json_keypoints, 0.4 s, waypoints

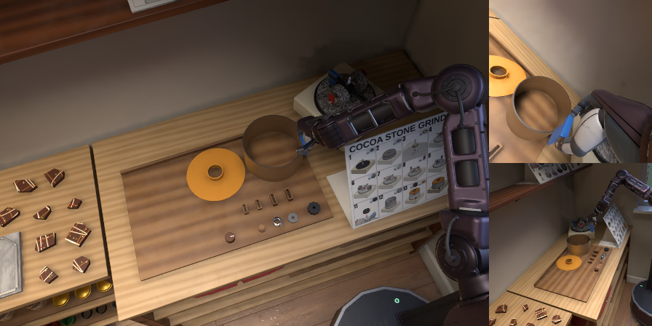R 251 -588 228, 2 1 -100, 15 -99 0, 21, tips 13 16 104, 12 61 105, 6 37 53, -9 36 47, -18 35 43. Base. Camera 477 -66 1156, -5 -47 -88, -97 22 -7
{"arm": {"points": [249.4, -588.5, 347.6, 248.3, -567.7, 227.7, 254.4, -607.9, 227.6], "thumb": [12.9, 15.7, 104.3], "index": [12.2, 60.6, 105.1], "middle": [5.6, 37.4, 52.8], "ring": [-8.7, 35.7, 46.8], "little": [-18.3, 35.1, 43.1]}, "base": [0.0, 0.0, 0.000]}

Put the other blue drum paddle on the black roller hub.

{"arm": {"points": [124.4, -703.4, 351.4, 126.5, -690.1, 231.5, 134.3, -714.0, 231.7], "thumb": [13.8, 35.4, 99.5], "index": [14.8, 42.8, 100.3], "middle": [5.6, 37.4, 52.7], "ring": [-9.1, 36.0, 46.4], "little": [-17.8, 34.3, 43.7]}, "base": [0.0, -0.1, 0.000]}
